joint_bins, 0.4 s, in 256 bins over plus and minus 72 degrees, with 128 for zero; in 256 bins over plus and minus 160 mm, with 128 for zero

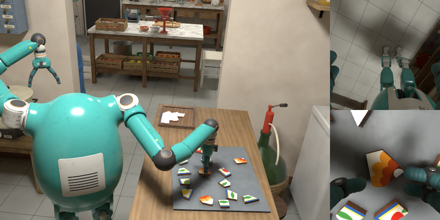R joints -63 19 74 114 74 -100 -32, -181 -585 43, 0 0 -100, 90 -44 0, 46, tips 0 -32 130, 12 31 131, -12 31 131. L joints 100 52 -50 96 -75 115 -18, 420 128 314, 0 0 -100, 0 -100 0, 126, tips 0 75 145, 12 -74 147, -12 -74 147. Torso joints 486. Base. Camera -1276 41 993, 83 -30 -46, -32 -95 4

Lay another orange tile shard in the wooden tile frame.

130 126 124 127 124 131 127 94 128 128 128 128 128 128 128 128 128 128 128 128 128 128 128 128 255 128 128 128 128 128 128 128 128 128 128 128 128 128
